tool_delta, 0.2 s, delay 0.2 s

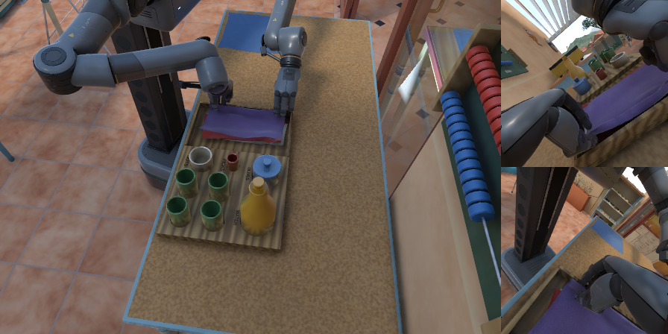R -97 789 803, -2 100 -6, 15 6 99, 10, tips 23 43 122, 26 71 125, 6 69 124, -13 40 67. L 93 787 776, -5 95 -30, 12 31 94, 7, tips 20 -25 124, 24 -48 120, 6 -49 119, -13 -40 67. Base. Camera 836, 0 81 59, 100 0 0

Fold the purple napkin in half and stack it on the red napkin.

R500501500500500500502t500500500i500500501m500503501r500500500 L500502499499500500499t500499500i500500500m500500500r500500501 B500500500
